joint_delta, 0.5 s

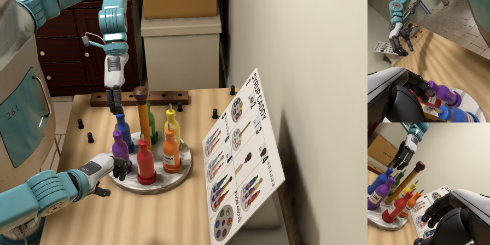R joints 79 72 -85 124 106 -26 -31, 422 -148 193, 15 38 -91, 38 83 41, 30, tips 15 24 124, 24 69 125, 6 69 125. L joints 102 65 -99 140 85 -49 1, 337 142 193, 4 2 -100, -28 96 1, 44, tips 15 -17 124, 24 -76 125, 6 -76 125. Torso joints 323. Base. Camera 789 -874 1026, -20 74 -64, 97 23 -4

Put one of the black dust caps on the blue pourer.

Rt500500500i500499500m500499500 L501513540471682472258498t500499500i500501500m500501501 B500500500
